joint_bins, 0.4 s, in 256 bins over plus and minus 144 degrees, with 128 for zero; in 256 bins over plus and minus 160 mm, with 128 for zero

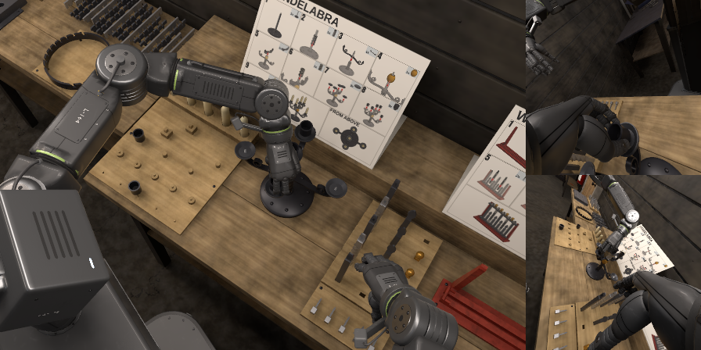R joints -40 118 43 110 130 -51 -35, 472 -226 324, 0 0 -100, 44 90 0, 81, tips 13 -10 103, 18 89 104, 3 89 105, -11 90 102, -24 88 86. L joints 93 35 -101 82 129 -68 -75, 513 87 203, 0 1 -100, 36 93 0, 24, tips 18 -21 104, 20 -58 105, 4 -57 105, -8 -35 48, -18 -34 43. Torso joints 786. Base. Camera 188 -290 1190, 28 37 -89, 80 -60 1

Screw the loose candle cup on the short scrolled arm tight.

128 128 128 128 128 128 128 255 128 128 128 128 128 128 128 128 128 128 128 128 128 128 128 141 134 111 147 110 157 179 109 128 134 128 129 123 128 129 123 128 127 128 129 128 128 128 127 128 128 128
